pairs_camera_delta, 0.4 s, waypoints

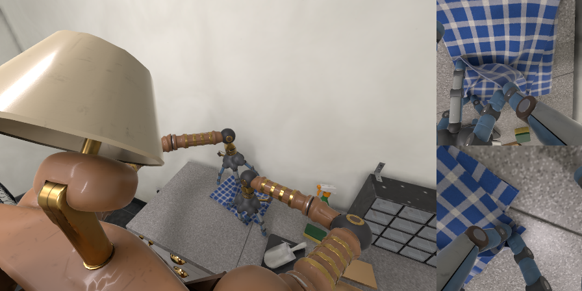R 150 393 1046, 3 85 52, -74 37 -56, 0, tips 0 -9 181, 116 0 177, 0 9 180, -125 0 173. L 113 195 1136, 23 86 45, 2 -46 89, 0, tips 0 1 180, 116 0 177, 1 -16 180, -116 0 177. Camera 1837, 1 -83 -55

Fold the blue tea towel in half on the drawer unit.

R: position x=+4 y=-37 z=-16 rotation rx=-0.5 ry=-4.6 rz=-3.2 thumb thumb_x=+0 thumb_y=+30 thumb_z=-21 index index_x=+0 index_y=+0 index_z=+0 middle middle_x=+0 middle_y=-41 middle_z=-32 ring ring_x=+4 ring_y=+0 ring_z=+2 | L: position x=-25 y=-24 z=-1 rotation rx=-1.4 ry=-4.3 rz=-2.1 thumb thumb_x=+0 thumb_y=-29 thumb_z=-19 index index_x=+0 index_y=+0 index_z=+0 middle middle_x=-1 middle_y=+40 middle_z=-30 ring ring_x=+0 ring_y=+0 ring_z=+0
